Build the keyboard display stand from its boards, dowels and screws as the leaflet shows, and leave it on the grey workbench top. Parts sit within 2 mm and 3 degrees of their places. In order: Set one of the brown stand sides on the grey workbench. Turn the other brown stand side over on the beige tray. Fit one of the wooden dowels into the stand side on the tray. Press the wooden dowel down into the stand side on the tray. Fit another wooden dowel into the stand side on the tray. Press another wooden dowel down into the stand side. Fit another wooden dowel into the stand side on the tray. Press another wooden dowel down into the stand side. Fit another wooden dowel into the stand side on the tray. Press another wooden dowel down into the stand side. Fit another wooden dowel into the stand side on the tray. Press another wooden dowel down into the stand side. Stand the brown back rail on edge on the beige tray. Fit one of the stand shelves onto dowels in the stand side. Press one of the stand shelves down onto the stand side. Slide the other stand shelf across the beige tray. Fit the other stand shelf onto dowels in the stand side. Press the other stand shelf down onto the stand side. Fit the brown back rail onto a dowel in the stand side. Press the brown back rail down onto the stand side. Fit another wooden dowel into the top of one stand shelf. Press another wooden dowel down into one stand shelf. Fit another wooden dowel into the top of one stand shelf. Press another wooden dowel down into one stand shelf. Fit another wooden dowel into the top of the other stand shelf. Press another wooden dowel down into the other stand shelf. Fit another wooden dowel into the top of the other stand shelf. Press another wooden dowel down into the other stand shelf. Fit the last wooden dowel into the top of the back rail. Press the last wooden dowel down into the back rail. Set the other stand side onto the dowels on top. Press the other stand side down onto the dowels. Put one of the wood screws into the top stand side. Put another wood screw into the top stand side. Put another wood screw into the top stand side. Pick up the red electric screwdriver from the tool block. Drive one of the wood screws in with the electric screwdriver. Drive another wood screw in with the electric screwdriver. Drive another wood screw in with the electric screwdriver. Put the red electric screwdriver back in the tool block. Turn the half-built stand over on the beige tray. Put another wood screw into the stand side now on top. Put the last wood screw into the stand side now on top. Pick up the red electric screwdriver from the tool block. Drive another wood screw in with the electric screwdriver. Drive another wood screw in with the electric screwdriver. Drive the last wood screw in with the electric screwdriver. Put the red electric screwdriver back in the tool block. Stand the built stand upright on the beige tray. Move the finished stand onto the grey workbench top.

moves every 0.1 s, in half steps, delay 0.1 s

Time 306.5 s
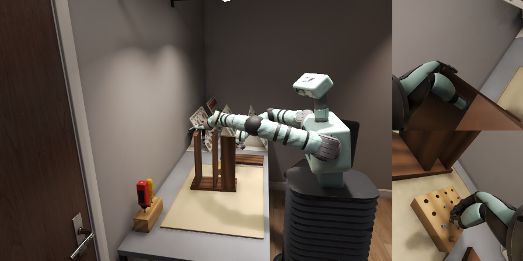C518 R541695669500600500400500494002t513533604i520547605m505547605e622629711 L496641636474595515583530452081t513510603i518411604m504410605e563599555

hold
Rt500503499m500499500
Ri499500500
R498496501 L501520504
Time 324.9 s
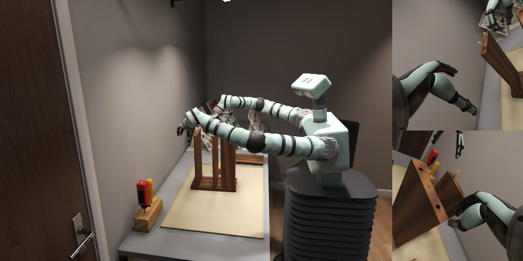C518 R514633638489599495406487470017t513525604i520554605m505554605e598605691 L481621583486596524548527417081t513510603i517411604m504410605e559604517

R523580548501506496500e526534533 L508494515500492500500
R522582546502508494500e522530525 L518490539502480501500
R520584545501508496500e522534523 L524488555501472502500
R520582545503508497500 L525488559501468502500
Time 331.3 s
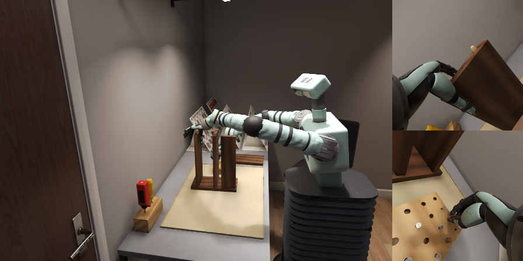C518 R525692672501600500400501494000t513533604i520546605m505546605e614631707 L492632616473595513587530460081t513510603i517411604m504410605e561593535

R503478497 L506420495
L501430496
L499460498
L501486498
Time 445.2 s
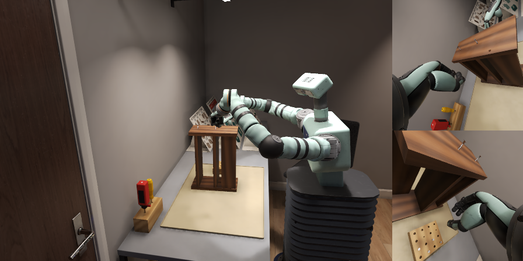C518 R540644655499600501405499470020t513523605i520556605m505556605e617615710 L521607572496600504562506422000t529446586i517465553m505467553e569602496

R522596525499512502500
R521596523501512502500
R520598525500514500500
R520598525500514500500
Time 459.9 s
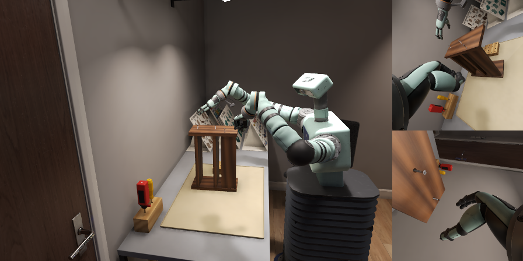C518 R504599634429559538451497413070t513498605i518580606m504582605e592605683 L549608553496600505563506422000t529446586i517465553m505467553e590598472

R483492522514492517500t499500500i500501500 L522498490
R498496508t499501500i500499500m500499500
R501496502t500501500
hold
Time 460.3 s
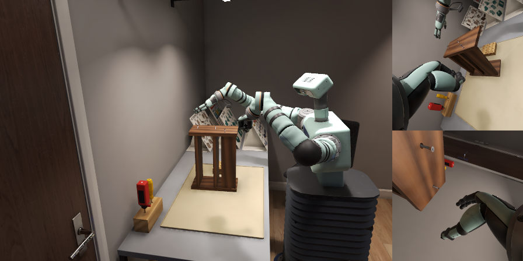C518 R501598637424552539455500411068t513500605i518579606m504581605e593607684 L551608552496600504562506422000t529446586i517465553m505467553e593598471

Rt500501500m500499500 L504496501 B500501500
Rt500499500i500501500 B500504500
Rt500501500i500499500m500499500 B500511500
Rt500499500i500501500 B500519500
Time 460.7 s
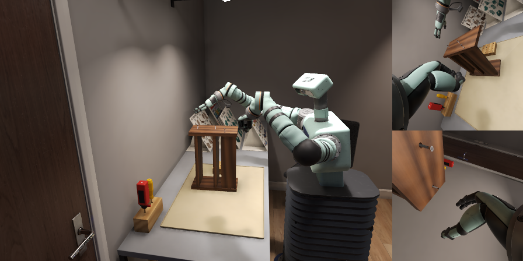C518 R501598637424552538455499411067t513500605i518580606m504581605e593607683 L551608551496600504562505422000t529446586i517465553m505467553e593598470

Rt500502500i500499500 B500527500
B501535500
B501542500
Rt500497500i500501500 B500548500
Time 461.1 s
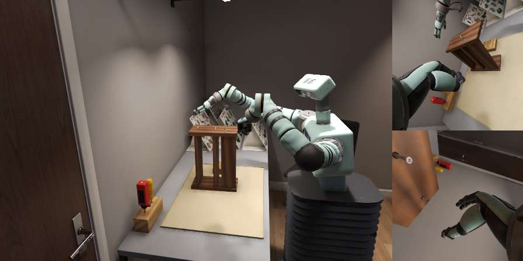C518 R498598624424552538455499411065t513502605i518579606m504580605e590606672 L548608538496600504562506422000t529446586i517465553m505467553e590598459

B500553499
B501558499
B501562500
B501565500
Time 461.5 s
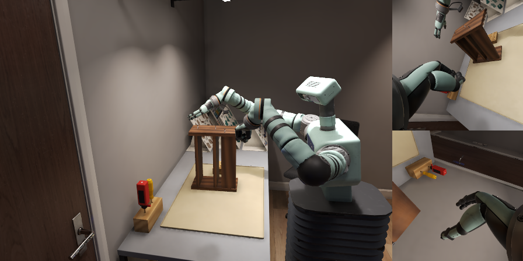C518 R493598600424552539455499411069t513499605i518580606m504580605e586607649 L543607514496600504562506422000t529446586i517465553m505467553e585598436

B501567500
B501569500
B501569499
B501568499
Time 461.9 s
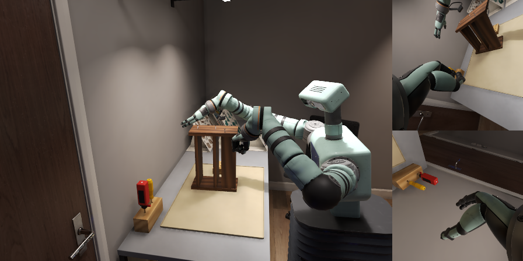C518 R486598566424552539454500411069t513499605i518580606m504580605e578607613 L536608480497600504562506422000t529446586i517465553m505467553e577598399

B501567500
B500565500
B500560500
B501557500
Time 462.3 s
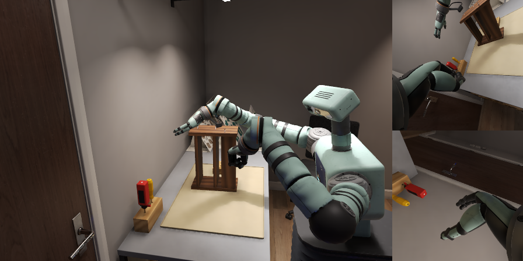C518 R480598541424552539454500411069t513499605i518580606m504580605e573607591 L530608455497600505562506422000t529446586i517465553m505467553e573598378

B501552499
B501545499
B500539500
B500532500
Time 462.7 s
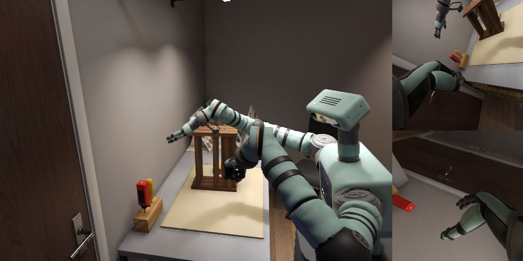C518 R475598517424552539454500411069t513499605i518580606m504580605e568607565 L525608431497600505562506422000t529446586i517465553m505467553e566598351

B500524500
B500517500
B500509500
hold
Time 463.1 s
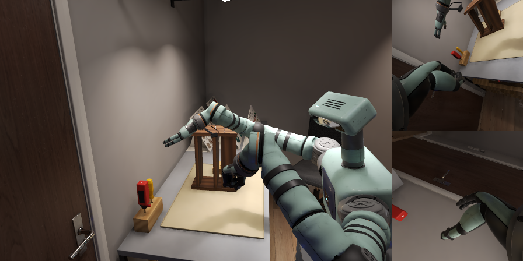C518 R474598510424552539454500411069t513499605i518580606m504580605e566607558 L524608424496600505562506422000t529446586i517465553m505467553e565598344

hold
hold
hold
hold
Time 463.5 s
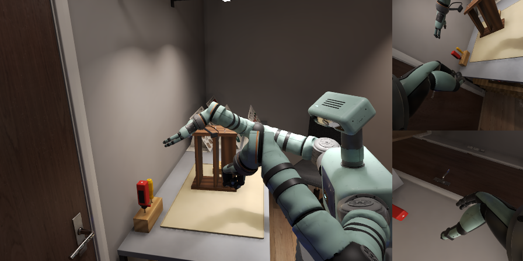C518 R474598511424552539454499411069t513499605i518580606m504580605e566607557 L524608425496600504562506422000t529446586i517465553m505467553e565598343

hold
hold
hold
hold
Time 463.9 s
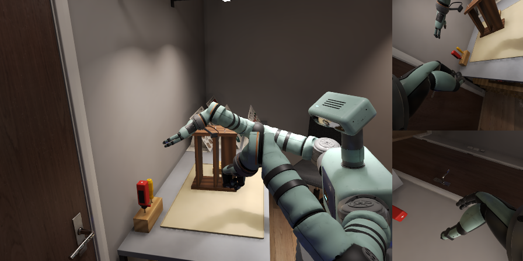C518 R474598510424552539454500411069t513499605i518580606m504580605e566606556 L524608424497600505562506422000t529446586i517465553m505467553e565598343

R503502503 L501502502
R502514501e492522498 L500514500e493518502
R500530500e485542500 L500528500e489534503
R498546501501500498500e484554504 L498542501501500498500e487544502
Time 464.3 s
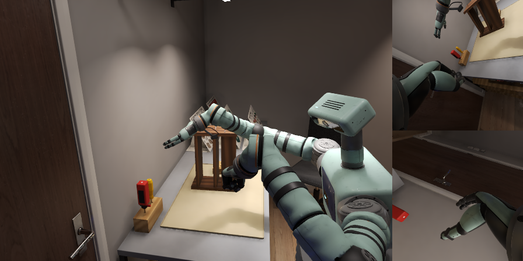C518 R474602510424552539454499411069t513499605i518580606m504580605e565611557 L523612424497600504562506422000t529446586i517465553m505467553e564602343

R497554503e486556506 L497550503e492544500
R499542502e488548507 L501540502e492540500
R503532503e488542507 L506532502e491538502
R506530502e486544506 L506532502e489540501
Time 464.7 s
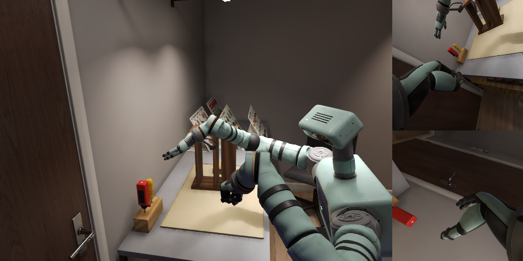C518 R472613510424553539454500411069t513499605i518580606m504580605e563620558 L522621424497600505562505422000t529446586i517465553m505467553e563609342

R504534501498500499500e484546506 L504534501e487542502
R502536501e484546506 L502534501e487544502
R502532501e484544506 L502534501e487544502
R504530501e484544506 L502532501e487544502
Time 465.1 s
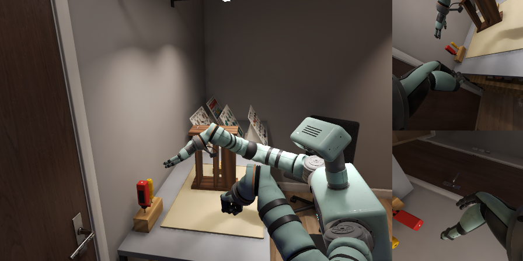C518 R472622510425553538454500411069t513499605i518580606m504580605e559632561 L522631424497600505562505422000t529446586i517465553m505467553e562620342

R506530502e484544506 L504530499e487544502
R506528500e484542506 L508532500e487544502
R508520500501500502500e484536506 L508524500e484542504
R508504500e487526502 L508508500499500502500e481536507
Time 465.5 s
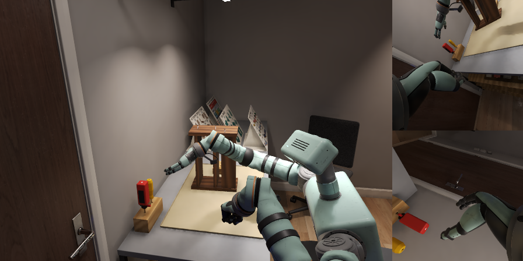C518 R473629510424553539454500411069t513499605i518580606m504580605e556639562 L523638424497600505562505422000t529446586i517465553m505467553e560627342

R508494500 L506496500
hold
R506494500
hold
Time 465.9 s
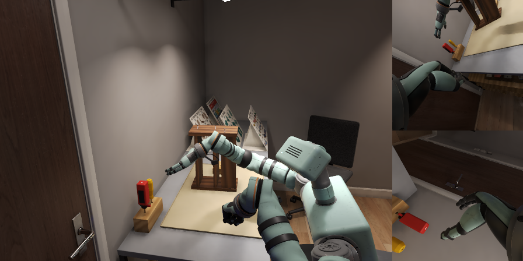C518 R474628510424552539454500411069t513499605i518580606m504580605e555642563 L524638424496600504562506422000t529446586i517465553m505467553e559631343

R499502502
R487514509
R465534519
R449550527
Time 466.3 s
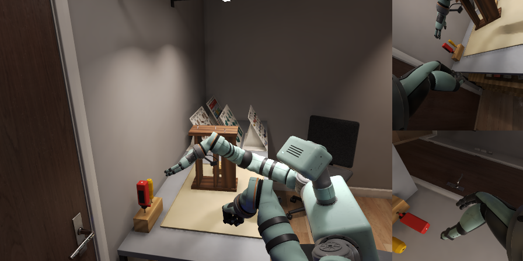C518 R470632512424552539454500411069t513499605i518580606m504580605e554644563 L524638424496600504562506422000t529446586i517465553m505467553e559631343

R444556529
R443556531
R443556531
R444556529
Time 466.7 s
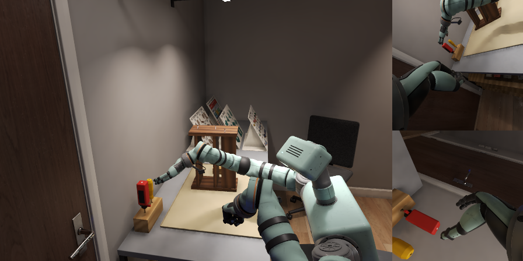C518 R457645519424552539454500411069t513499605i518580606m504580605e552652561 L524638424496600504562506422000t529446586i517465553m505467553e559631343

R444556529
R455544525499502502500
R480522513
hold
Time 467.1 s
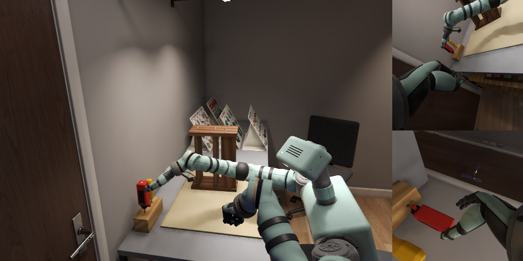C518 R447654523424552539454499411069t513499605i518580606m504580605e550657557 L523638424496600504562506422000t529446586i517465553m505467553e559631343

hold
hold
R490506507
R477514514500498500500
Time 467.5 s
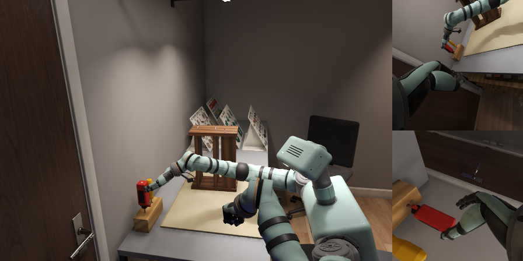C518 R446655524424552539454499411069t513499605i518580606m504580605e550657557 L524638424496600504562506422000t529446586i517465553m505467553e559631343

R475514516
R478512512
R482512513
R484512512
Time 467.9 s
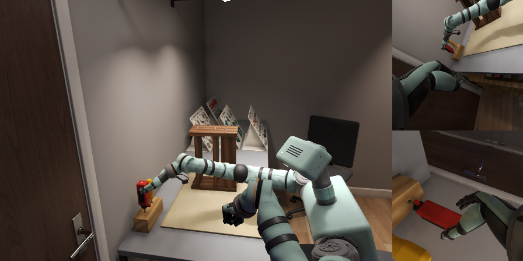C518 R440658526424552538454499411069t513499605i518580606m504580605e549657554 L524638424496600504562506422000t529446586i517465553m505467553e559631343

R482512511
R484510512
R492506506
hold
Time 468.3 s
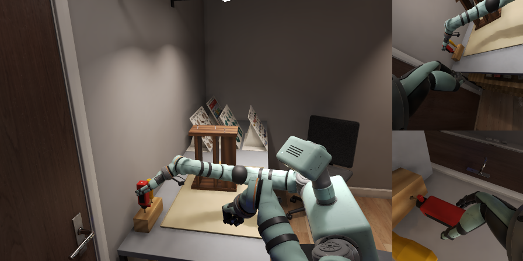C518 R436661529424552538454499411069t513499605i518580606m504580605e547657550 L524638424496600504562506422000t529446586i517465553m505467553e559631343

hold
hold
Ri500499500m500497500
Rt500502500i500497500m500495500
hold
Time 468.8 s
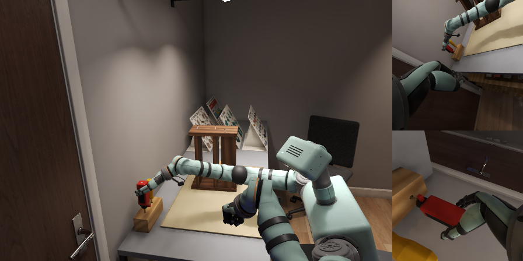C518 R436661529424552539454499411067t513499605i518579606m504578605e547657550 L524638424496600504562506422000t529446586i517465553m505467553e559631343

Ri500497500m500495500
Rt500502500i500497500m500495500
Ri500497500m500495500
Ri500497500m500495500
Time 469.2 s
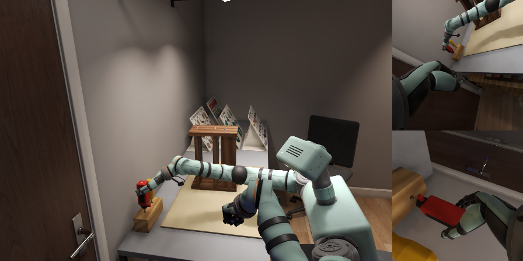C518 R436661529424552539454499411059t513502605i518575606m504572605e547657550 L524638424496600504562506422000t529446586i517465553m505467553e559631343

Rt500502500i500497500m500495500
Ri500497500m500495500
Ri500497500m500495500
Rt500501500i500497500m500500499
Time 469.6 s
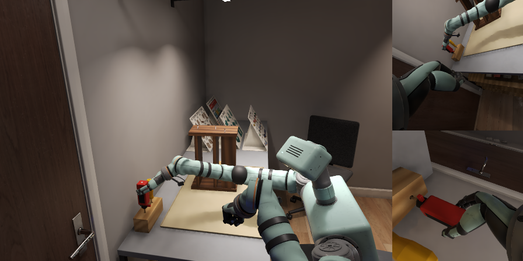C518 R436661529424552539454499411053t513503605i518571606m504566606e547657550 L524638424496600504562506422000t529446586i517465553m505467553e559631343

Ri500496500m500501500
Rt500501500
Rt500501499i500496499
Ri500495500
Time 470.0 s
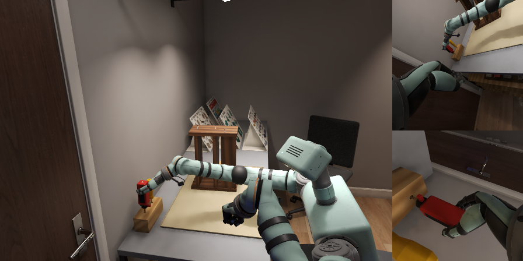C518 R436661529424552539454499411051t513504605i518568606m504567605e547657550 L524638424496600504562506422000t529446586i517465553m505467553e559631343

Rt500502500i500495500
Rt500505500i500495500
Rt500506500i500499500
hold
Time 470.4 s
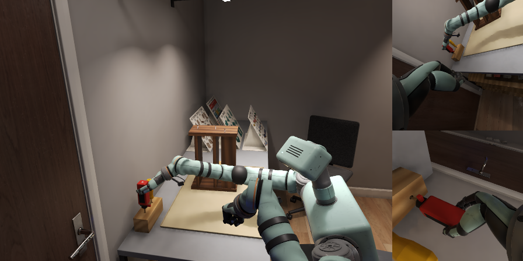C518 R436661528424552539454499411045t513508605i518563606m504567605e547657550 L524638424496600504562506422000t529446586i517465553m505467553e559631343

Rt500505500
Ri500496500m500498500
Rt500511499i500491498m500496499
Rt501517497i500486497m500494498
Rt501519497i499486497m500494499
Rt501520496i499485497m500493499
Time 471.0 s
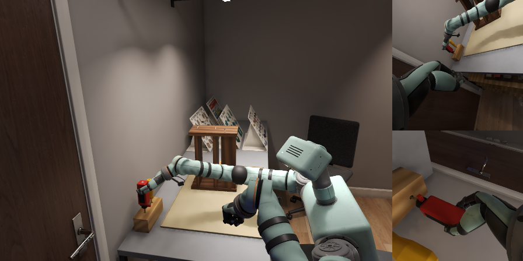C518 R436661529424552539454499411039t513512605i518562605m504565605e547657550 L524638424496600504562506422000t529446586i517465553m505467553e559631343

hold
hold
hold
R504488501
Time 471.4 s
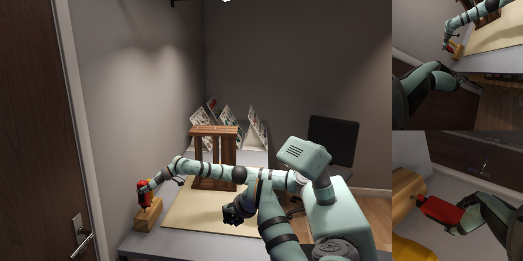C518 R436661529424552539454499411038t513512604i517562606m504564605e547657550 L524638424496600504562506422000t529446586i517465553m505467553e559631343

R504478501
R504472501
R506470500
R507466498
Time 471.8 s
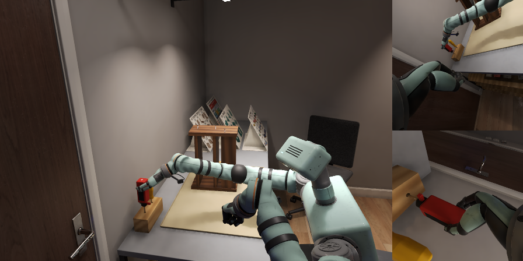C518 R436657529424552539454499411038t514512604i518562606m504564605e546654549 L524638424496600504562506422000t529446586i517465553m505467553e559631343

R506460500
R506458500
R504456499
R504454499
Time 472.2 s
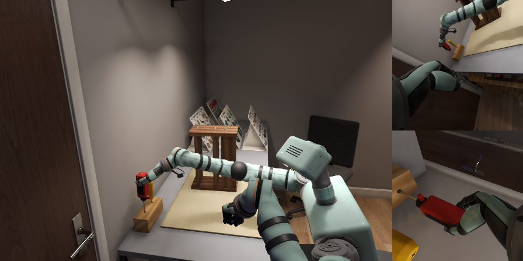C518 R436649529424552539454499411038t514512604i518562606m504564605e546649547 L524638424496600504562506422000t529446586i517465553m505467553e559631343

R506452500
R506444502
R506440502
R506458500
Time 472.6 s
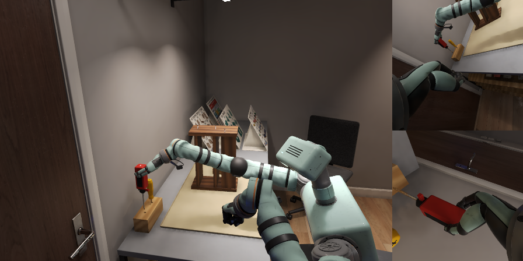C518 R436638529424552538454499411038t514512604i518562606m504564605e545641542 L524638424496600504562506422000t529446586i517465553m505467553e559631343

hold
hold
hold
hold
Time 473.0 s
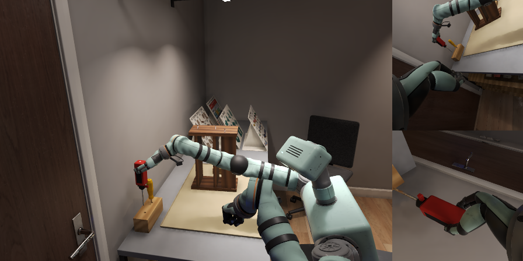C518 R435636529424552539454499411038t514512604i518562606m504564605e545640541 L523638424497600504562506422000t529446586i517465553m505467553e559631343

hold
R510494501
Rt499519496i500484496
R508496502
hold
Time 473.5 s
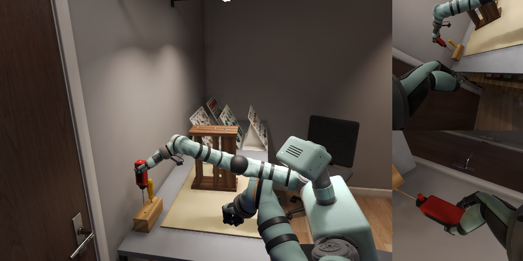C518 R436636529424552539454499411038t514512604i518562606m504564605e545640542 L524638424496600504562506422000t529446586i517465553m505467553e559631343

hold
R538488492
R569482485
R579482487e526518568
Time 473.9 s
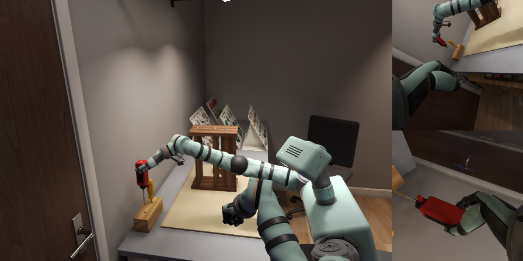C518 R439636528424552539454499411038t513512604i518562606m504564605e546642546 L523638424497600504562506422000t529446586i517465553m505467553e559631343

R579482487
R577484485499500498500
R575482484
R575482484
